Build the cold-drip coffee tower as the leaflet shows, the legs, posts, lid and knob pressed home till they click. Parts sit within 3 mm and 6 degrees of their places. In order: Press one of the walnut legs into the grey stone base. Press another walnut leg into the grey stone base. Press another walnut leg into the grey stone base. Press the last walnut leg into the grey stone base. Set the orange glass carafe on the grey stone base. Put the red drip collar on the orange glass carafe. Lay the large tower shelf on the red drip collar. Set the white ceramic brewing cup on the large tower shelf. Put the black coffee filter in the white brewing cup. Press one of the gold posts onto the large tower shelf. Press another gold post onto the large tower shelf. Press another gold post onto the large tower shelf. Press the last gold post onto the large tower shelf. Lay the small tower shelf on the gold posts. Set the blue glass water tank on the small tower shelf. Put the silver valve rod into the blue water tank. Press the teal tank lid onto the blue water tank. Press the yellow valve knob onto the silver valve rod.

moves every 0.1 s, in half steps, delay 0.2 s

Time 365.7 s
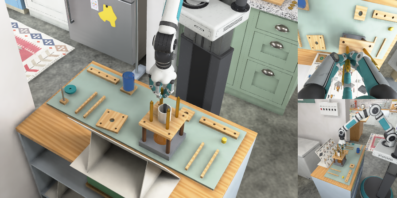C545 R514771525500600500522500402009t500489647i511497647m508511648r492511647l488497648e539650605

hold
hold
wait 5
R500496502
R500494502
R500494502
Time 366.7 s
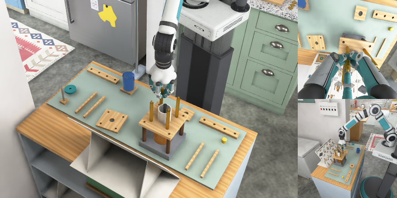C545 R514771525500600500522500402009t500489647i511497647m508511648r492511647l488497648e539650605

hold
hold
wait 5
R500500502
R500502502
hold
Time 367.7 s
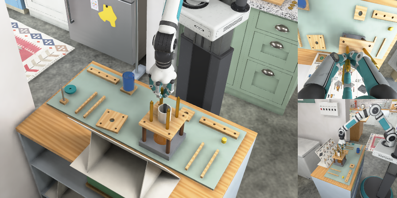C545 R514770525500600500522500402009t500489647i511497647m508511648r492511647l488497648e539650606

R500502504
R500502504
hold
R500500502
hold
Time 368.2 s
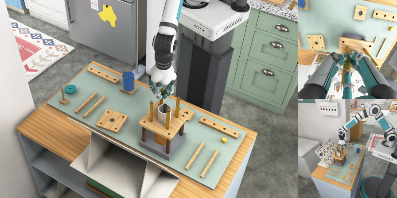C545 R514771525500600500522500402009t500489647i511497647m508511648r492511647l488497648e538650605

hold
hold
R500498504
R498500504t499509495i490504494m488488490r510488491
hold
R500502504
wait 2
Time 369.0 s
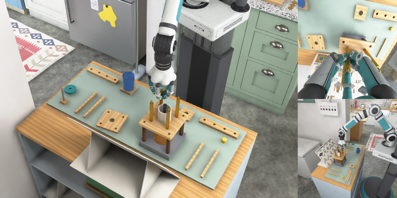C545 R514772524500600500522500402009t500489647i511497647m508511648r492511647l488497648e538650605

R500498504
hold
R500498502
R500498502
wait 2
R500500504t499513492i484506489m485483485r513483486l519507487
Rt499515491i481506487m483481483r514480484l522508485
R500502504t499515491m483480483
